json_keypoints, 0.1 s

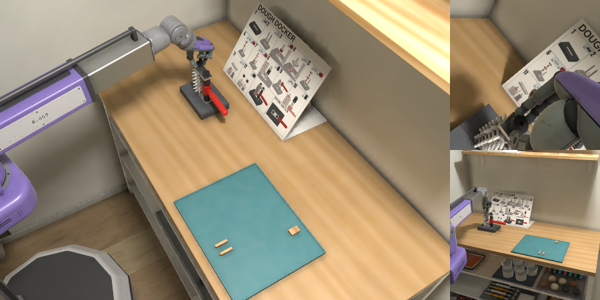R 823 -31 163, 0 -1 -100, 100 4 0, 17, tips 15 31 122, 24 64 123, 6 62 123, -8 28 65, -17 31 58. Base. Camera 27 -942 1172, 45 44 -78, 70 -71 0
{"arm": {"points": [822.9, -30.2, 282.9, 804.2, -31.5, 162.9, 841.4, -30.1, 162.9], "thumb": [15.0, 31.0, 121.8], "index": [23.6, 63.9, 122.9], "middle": [5.8, 62.4, 123.0], "ring": [-7.7, 28.1, 65.4], "little": [-17.0, 30.6, 57.5]}, "base": [0.0, 0.0, 0.000]}

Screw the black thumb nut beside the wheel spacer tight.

{"arm": {"points": [822.6, -29.5, 282.1, 812.3, -27.7, 162.0, 833.4, -34.4, 162.1], "thumb": [16.8, 43.8, 117.9], "index": [22.7, 58.0, 121.8], "middle": [5.5, 54.9, 120.2], "ring": [-7.7, 29.1, 63.5], "little": [-16.4, 31.2, 58.1]}, "base": [0.1, 0.0, 0.000]}
